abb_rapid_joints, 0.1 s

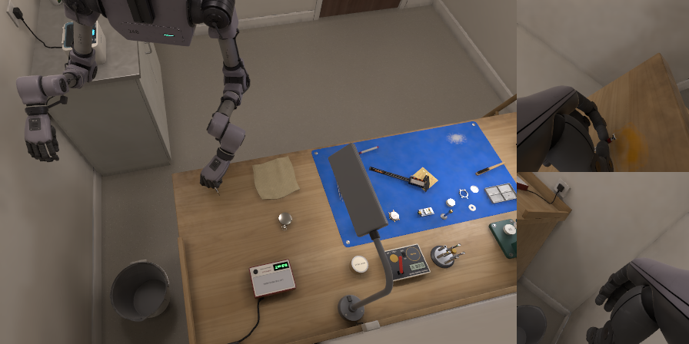R joints -1 22 134 26 -78 -3, 469 -290 172, 26 0 -97, 91 34 24, 30, tips 15 24 124, 22 69 125, 5 69 125, -13 70 122, -33 71 109. L joints -10 7 119 27 -66 -42, 441 241 16, 25 5 -97, -74 66 -15, 0, tips 16 -37 108, 21 -51 109, 5 -44 65, -12 -41 58, -27 -38 53. Torso joints 520. Base. Camera 993 460 1178, -48 -4 -88, -13 99 2
T_ROB_R: MoveAbsJ [-1.3,22.3,134.0,25.7,-77.5,-3.0], vmax, fine, tool0;
T_ROB_R: g_MoveTo 30.1;
T_ROB_R: Set_thumb [15.2,24.1,124.4];
T_ROB_R: Set_index [22.5,69.3,125.4];
T_ROB_R: Set_middle [5.0,69.2,125.3];
T_ROB_R: Set_ring [-12.8,69.8,121.8];
T_ROB_R: Set_little [-33.0,70.5,109.3];
T_ROB_L: MoveAbsJ [-9.5,7.5,119.0,27.5,-66.2,-41.8], vmax, fine, tool0;
T_ROB_L: g_MoveTo 0.0;
T_ROB_L: Set_thumb [15.5,-37.3,108.3];
T_ROB_L: Set_index [21.2,-51.4,109.3];
T_ROB_L: Set_middle [5.0,-43.7,65.4];
T_ROB_L: Set_ring [-11.6,-41.2,57.7];
T_ROB_L: Set_little [-27.3,-38.2,53.1];
Set_torso [520.0];
Set_base [0.0,0.0,0.0];

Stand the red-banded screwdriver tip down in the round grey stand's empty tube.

T_ROB_R: g_MoveTo 30.3;
T_ROB_R: Set_thumb [15.3,23.6,124.4];
T_ROB_R: Set_index [22.5,68.7,125.7];
T_ROB_R: Set_middle [5.0,69.1,125.3];
T_ROB_R: Set_ring [-13.3,70.0,121.8];
T_ROB_R: Set_little [-33.1,70.8,109.3];
T_ROB_L: MoveAbsJ [-9.2,7.9,120.9,27.4,-68.2,-40.5], vmax, fine, tool0;
T_ROB_L: Set_thumb [16.6,-43.3,105.2];
T_ROB_L: Set_index [21.3,-46.3,106.1];
T_ROB_L: Set_middle [5.0,-43.7,63.7];
T_ROB_L: Set_ring [-11.6,-42.1,56.0];
T_ROB_L: Set_little [-27.2,-38.7,52.0];
Set_base [-0.1,0.3,0.0];
